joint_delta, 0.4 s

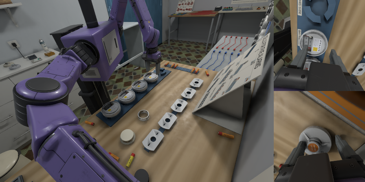R joints 119 72 34 55 -31 -87 -14, 465 -647 29, 5 14 -99, 21 -97 -13, 89. L joints 156 -8 40 119 -5 -44 124, 355 14 92, 0 0 -100, 87 -50 0, 64. Torso joints 730. Base. Camera 435 -666 485, -23 75 -62, 97 19 -13

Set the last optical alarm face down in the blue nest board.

R494498500496500506495496 L499499500497501498500500 B500500500
